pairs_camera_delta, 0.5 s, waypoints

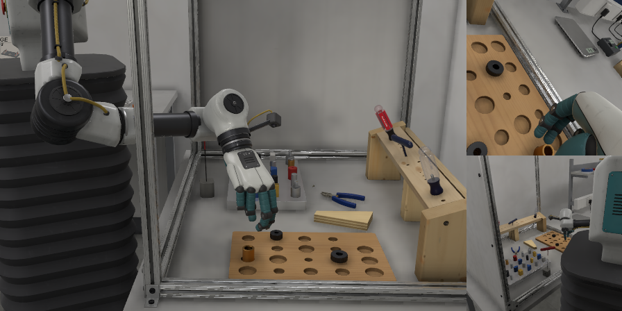R 48 124 1053, 1 95 32, 45 28 -85, 27, tips 15 26 125, 23 67 125, 7 68 126, -10 40 66, -21 39 60. Base. Camera 1315, -1 -95 -32

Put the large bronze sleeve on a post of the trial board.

position x=-19 y=+13 z=-32 rotation rx=-0.2 ry=+12.9 rz=+4.5 grip=+1 thumb thumb_x=+0 thumb_y=+0 thumb_z=+0 index index_x=+0 index_y=+0 index_z=+0 middle middle_x=+0 middle_y=+1 middle_z=+0 ring ring_x=+0 ring_y=+0 ring_z=+0 little little_x=+0 little_y=+0 little_z=+0 | base forward=+0 left=+0 turn_left=+0.0
